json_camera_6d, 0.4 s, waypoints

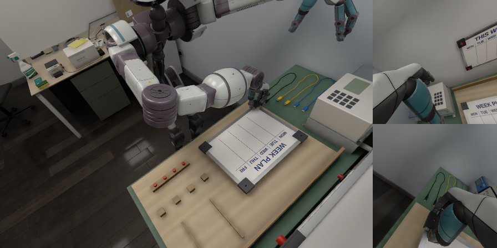R 376 -116 1086, 7 69 72, 80 -47 38, 45, tips 21 25 153, 30 90 155, 5 90 155. L 416 -299 643, 17 63 75, -77 -39 50, 119, tips 22 14 152, 30 -130 154, 6 -130 154. Base. Camera 891, -18 -63 -76
{"right": {"position": [0.376, -0.116, 1.086], "rotation": [-0.596, -0.547, 0.588, 0.800, -0.468, 0.375], "gripper": 0.045, "thumb": [0.021, 0.025, 0.153], "index": [0.030, 0.090, 0.155], "middle": [0.005, 0.090, 0.155]}, "left": {"position": [0.416, -0.299, 0.643], "rotation": [-0.613, 0.669, -0.420, -0.771, -0.389, 0.505], "gripper": 0.119, "thumb": [0.022, 0.014, 0.152], "index": [0.030, -0.130, 0.154], "middle": [0.006, -0.130, 0.154]}, "base": [0.000, 0.000, 0.000]}

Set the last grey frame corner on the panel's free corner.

{"right": {"position": [0.378, -0.111, 1.089], "rotation": [-0.596, -0.547, 0.588, 0.800, -0.468, 0.375], "gripper": 0.030, "thumb": [0.022, 0.039, 0.151], "index": [0.030, 0.082, 0.154], "middle": [0.006, 0.084, 0.153]}, "left": {"position": [0.416, -0.298, 0.643], "rotation": [-0.613, 0.669, -0.420, -0.771, -0.389, 0.504], "gripper": 0.119, "thumb": [0.022, 0.014, 0.152], "index": [0.030, -0.130, 0.154], "middle": [0.006, -0.130, 0.154]}, "base": [0.000, 0.000, 0.000]}
